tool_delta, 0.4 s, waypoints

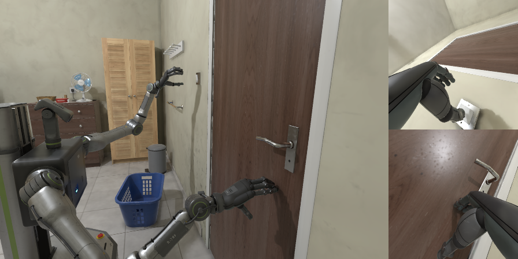R 241 421 699, 80 55 22, 54 -83 14, 114, tips 18 -13 147, 24 126 148, 5 126 149, -15 126 145, -33 123 122. L -93 -33 1534, 100 1 1, -1 77 64, 76, tips 17 -9 148, 25 -103 149, 5 -102 149, -15 -103 145, -32 -105 130. Camera 1209, 0 21 98, 100 0 0

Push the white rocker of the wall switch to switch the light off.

R498483474503500500500t500500500i501499500m500499500r500499500l500500500 L501499499500500500500t500500500i500500500m500500500r500500500l500499501
